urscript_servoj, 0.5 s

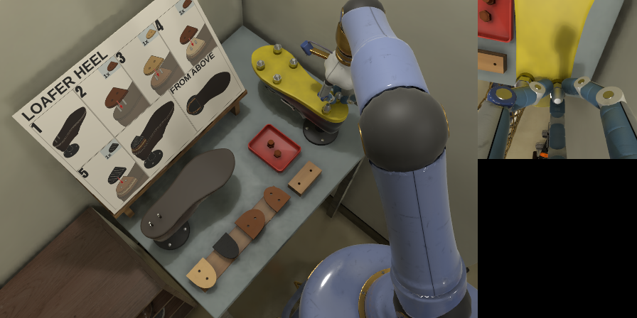R joints 8 29 -37 101 21 57 55, 427 -272 153, 0 1 -100, -31 -95 -1, 12, tips 0 -14 146, 13 7 147, -12 7 146. Torso joints 511. Base. Camera 207 227 1008, 30 -26 -92, -74 -68 -5
servoj([0.1474, 0.5022, -0.6446, 1.7644, 0.3604, 0.9949, 0.9514])
rq_move(233)
set_thumb([0.000, -0.014, 0.146])
set_index([0.013, 0.007, 0.147])
set_middle([-0.012, 0.007, 0.146])
set_torso([0.511])
set_base([0.000, 0.000, 0.0000])

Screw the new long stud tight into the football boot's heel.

servoj([-0.0129, 0.5847, -0.8805, 1.7612, 0.5187, 1.0470, 1.9021])
rq_move(255)
set_thumb([0.000, -0.005, 0.142])
set_index([0.001, 0.002, 0.141])
set_middle([-0.001, 0.000, 0.141])
set_base([0.000, 0.000, -0.0002])
